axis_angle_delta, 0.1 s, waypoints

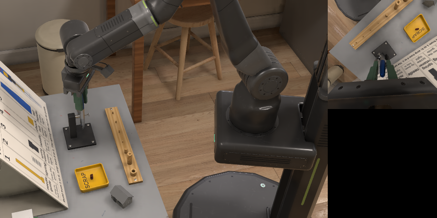R 568 121 937, 0 0 -100, 21 98 0, 22. Camera 308 1238 1991, 2 -73 -69, -100 -7 5

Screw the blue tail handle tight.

position: 0.1 0.0 0.0; rotation: 0.12 -0.13 -0.98 0.4; gripper: 0.0
